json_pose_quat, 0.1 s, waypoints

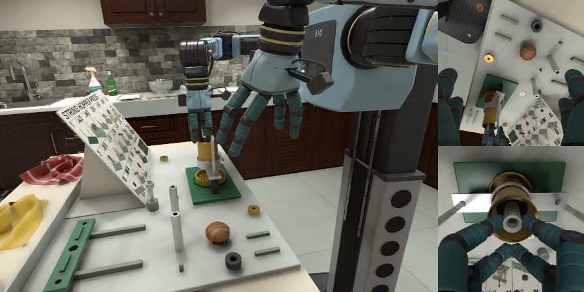R 424 -3 161, 0 3 -100, -17 99 3, 14, tips 19 -13 131, 19 17 131, -19 6 130, -19 -5 130. L 315 279 250, 13 -22 -97, 85 52 0, 112, tips 18 66 131, 19 -66 131, -19 -66 131, -19 66 131. Base. Camera 398 680 377, -3 -94 -34, -100 5 -4
{"right": {"position": [0.424, -0.003, 0.161], "rotation": [0.001, -0.084, 0.996, 0.014], "gripper": 0.014, "thumb": [0.019, -0.013, 0.131], "index": [0.019, 0.017, 0.131], "middle": [-0.019, 0.006, 0.130], "ring": [-0.019, -0.005, 0.130]}, "left": {"position": [0.315, 0.279, 0.250], "rotation": [0.114, 0.486, 0.864, -0.065], "gripper": 0.112, "thumb": [0.018, 0.066, 0.131], "index": [0.019, -0.066, 0.131], "middle": [-0.019, -0.066, 0.131], "ring": [-0.019, 0.066, 0.131]}, "base": [0.000, 0.000, 0.000]}

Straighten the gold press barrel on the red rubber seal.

{"right": {"position": [0.424, -0.003, 0.160], "rotation": [0.000, -0.084, 0.996, 0.012], "gripper": 0.001, "thumb": [0.019, -0.012, 0.131], "index": [0.019, 0.015, 0.130], "middle": [-0.019, 0.005, 0.129], "ring": [-0.019, -0.003, 0.129]}, "left": {"position": [0.314, 0.280, 0.250], "index": [0.019, -0.065, 0.131], "middle": [-0.019, -0.065, 0.131], "ring": [-0.019, 0.065, 0.131]}, "base": [0.001, 0.000, 0.000]}
